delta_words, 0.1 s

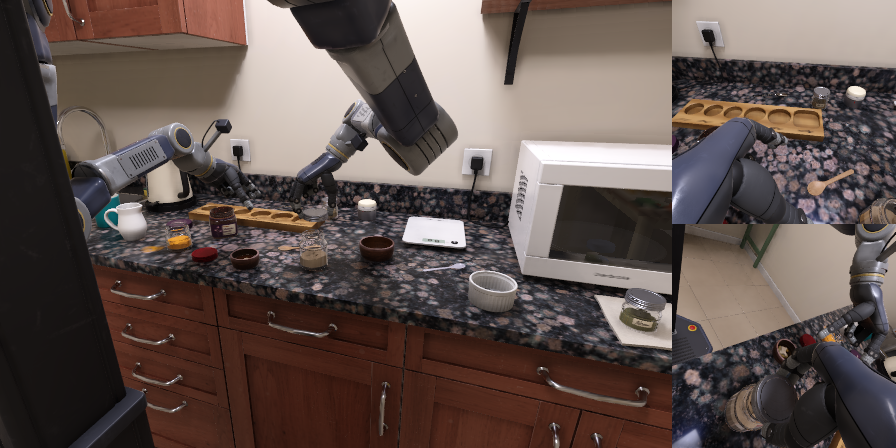R -53 268 816, 0 100 0, -98 0 -18, 52, tips 15 12 125, 24 79 125, 6 78 125, -10 43 56, -22 42 51. L -215 255 880, 59 81 6, 9 1 -100, 92, tips 16 8 124, 23 -97 127, 6 -101 126, -10 -41 66, -21 -39 60. Base. Camera 409, 0 35 94, 100 1 0

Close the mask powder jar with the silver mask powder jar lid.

R left 2 down 6 close 15t504538491i498480496m500482495r500500500l501499501 L right 0 open 1t500500500i501496499m500501500r500500500l500500500 B500500500
